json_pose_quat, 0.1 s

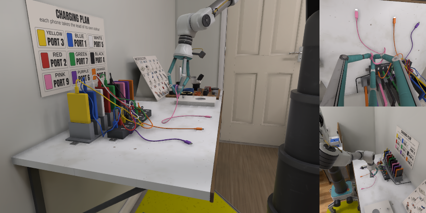R 416 -316 119, 11 19 -97, 50 83 22, 1, tips 0 -12 198, 3 3 198, -3 3 198. Base. Camera 214 562 286, 30 -92 -25, -95 -30 -2
{"arm": {"position": [0.416, -0.316, 0.119], "rotation": [0.027, 0.266, 0.957, 0.109], "gripper": 0.001, "thumb": [0.000, -0.012, 0.198], "index": [0.003, 0.003, 0.198], "middle": [-0.003, 0.003, 0.198]}, "base": [0.000, 0.000, 0.000]}

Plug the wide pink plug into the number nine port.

{"arm": {"position": [0.462, -0.318, 0.119], "rotation": [0.006, 0.176, 0.979, 0.101], "gripper": 0.056, "thumb": [0.000, 0.021, 0.183], "index": [-0.036, -0.021, 0.172], "middle": [0.036, -0.020, 0.172]}}
